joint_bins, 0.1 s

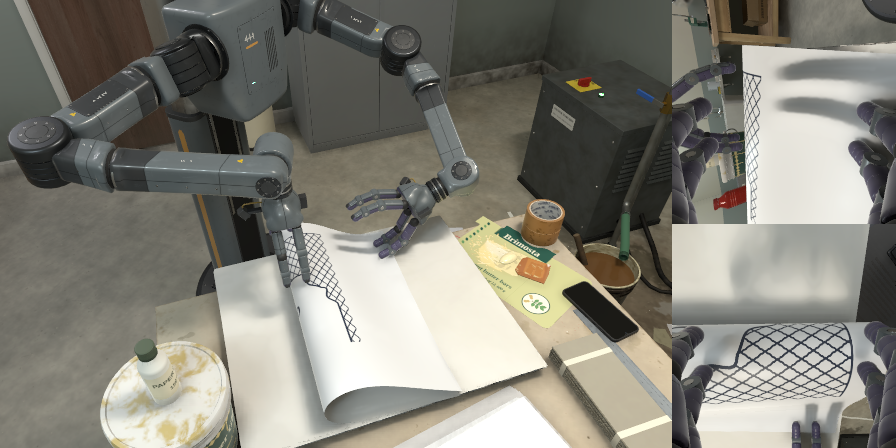R joints 107 100 -118 127 -99 83 75, 393 -354 146, 0 0 -100, -69 72 0, 151, tips 22 -87 176, 22 88 176, -22 88 176, -22 -87 175. L joints 75 10 -115 53 -18 78 61, 516 -177 116, -66 -63 -42, 31 29 -91, 140, tips 22 80 176, 22 -80 176, -22 -80 176, -22 80 176. Torso joints 641. Camera 925 -1021 967, -38 64 -66, 88 47 -5

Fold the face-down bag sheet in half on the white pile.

123 128 125 126 124 121 127 255 128 128 128 128 128 128 128 128 128 128 128 128 128 128 128 128 128 128 128 246 128 128 128 128 128 128 128 128 128 128 128 128 128
